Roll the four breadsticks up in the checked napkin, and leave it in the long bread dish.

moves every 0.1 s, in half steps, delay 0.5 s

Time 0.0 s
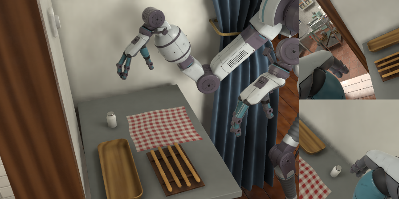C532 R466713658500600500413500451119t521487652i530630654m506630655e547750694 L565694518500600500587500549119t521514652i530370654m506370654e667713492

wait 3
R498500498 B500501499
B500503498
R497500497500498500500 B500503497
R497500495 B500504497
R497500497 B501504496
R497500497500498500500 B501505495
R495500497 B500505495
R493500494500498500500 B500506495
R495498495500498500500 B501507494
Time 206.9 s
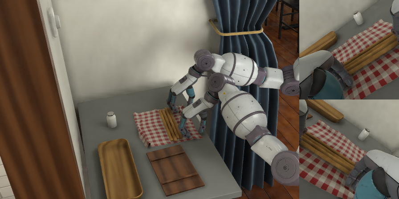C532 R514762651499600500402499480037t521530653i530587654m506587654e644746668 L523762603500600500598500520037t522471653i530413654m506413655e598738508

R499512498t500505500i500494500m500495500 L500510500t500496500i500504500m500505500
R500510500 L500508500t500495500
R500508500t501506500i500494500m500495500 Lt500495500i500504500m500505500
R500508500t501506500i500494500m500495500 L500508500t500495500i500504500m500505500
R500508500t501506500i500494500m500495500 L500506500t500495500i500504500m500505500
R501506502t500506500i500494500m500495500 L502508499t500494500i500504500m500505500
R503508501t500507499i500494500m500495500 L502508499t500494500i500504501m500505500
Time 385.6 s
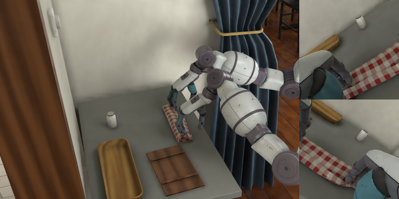C532 R517758652500600500402500481060t522518654i531599656m504599655e645748665 L522756602500600500598500519061t522483654i530400656m505402655e601740512

R468474495 L471480496
R452484492 L456488495e474480504
R445494491 L447496495e473478502
R441498492 L443500492e477482502
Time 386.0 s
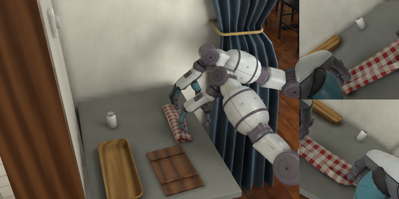C532 R520755652500600500402500480074t522511653i530605654m505605654e647748667 L525753603500600500598500519075t521490653i530395655m505394654e601741512

R443496492501500502500 L445498491e479482501
R454498492 L455500494
R466498494 L466498494
R481498496 L481498496
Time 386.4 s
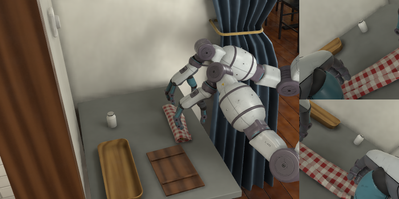C532 R514750651501600500402500481074t522511653i530605654m505605654e639745666 L520749602500600500598500519075t521490653i530395655m505394654e598738513

R495498498
hold
hold
hold
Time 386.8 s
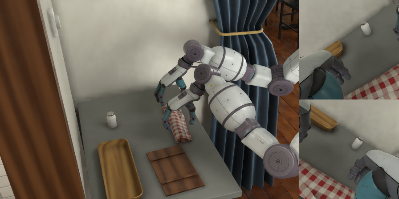C532 R502749649501600500402501480074t522511653i530605654m505605654e629741664 L508749600500600500598500519075t522490653i530395655m505394654e593734514

hold
R493514498501500497500 L494514500501500497500
R486526497500500496500 L489526500500500496500
R481532496500500496500 L487532499500500496500
